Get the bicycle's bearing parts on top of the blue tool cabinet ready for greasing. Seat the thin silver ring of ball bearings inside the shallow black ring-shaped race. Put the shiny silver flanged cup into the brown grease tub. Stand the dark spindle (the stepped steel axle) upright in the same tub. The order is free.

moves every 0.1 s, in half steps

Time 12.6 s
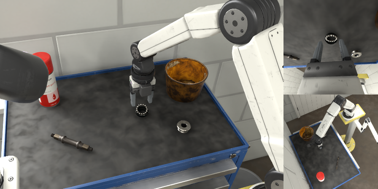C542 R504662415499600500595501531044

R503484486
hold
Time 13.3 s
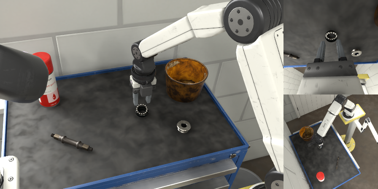C542 R504661414498600502595501531030

R493502520530500509488
R491502522534500511500
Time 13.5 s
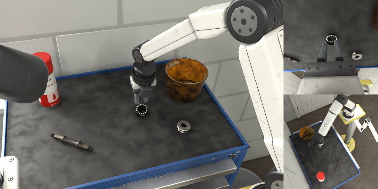C542 R503661416494599515595501530016

R491502522536500511491
R493502520534500511500
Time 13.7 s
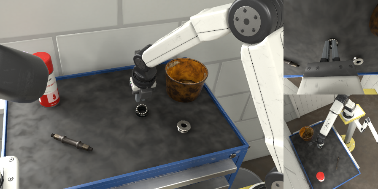C542 R502661419491596527595501530004

R495502518532500509500
R495504514526500509495
